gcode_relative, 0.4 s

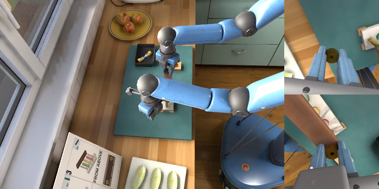R 617 19 139, 0 0 -100, 95 -32 0, 25. L 631 261 149, 0 0 -100, -38 -92 0, 23. Camera 457 695 1066, 23 -48 -85, -96 -26 -11

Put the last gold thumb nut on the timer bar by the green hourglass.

T1 G91 G1 X0.3 Y-0.6 Z0.1 A0.2 B0.2 C-17.9 S0.4
T2 G91 G1 X0.0 Y0.1 Z0.0 A0.0 B0.0 C0.0 S0.4
